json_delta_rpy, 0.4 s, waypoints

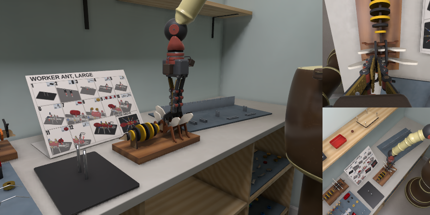R 348 482 140, 0 0 -100, 94 35 0, 5. Base. Camera -431 849 338, 90 -36 -23, -37 -93 0

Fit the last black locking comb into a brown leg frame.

{"arm": {"position": {"x": 1.5, "y": 1.0, "z": -0.5}, "rotation": {"roll": 0.0, "pitch": 0.0, "yaw": 0.2}, "grip": 0.00}, "base": {"forward": 0.0, "left": 0.1, "turn_left": 0.0}}
